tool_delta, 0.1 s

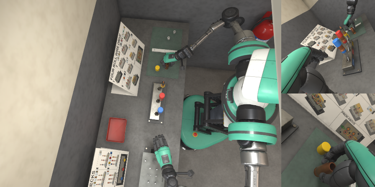R 134 1232 586, -1 100 2, -99 -2 13, 20, tips 16 28 125, 26 61 126, 7 65 125, -10 43 56, -22 42 51. L 75 1074 19, -9 91 40, 20 41 -89, 96, tips 15 12 123, 21 -106 124, 4 -106 125, -13 -107 122, -28 -104 102. Base. Camera 1281, -5 96 29, 100 5 0

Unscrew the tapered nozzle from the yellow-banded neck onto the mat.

R500500501500500500502t500499500i500502500m500501500r500500500l500500500 L500500500 B500500500
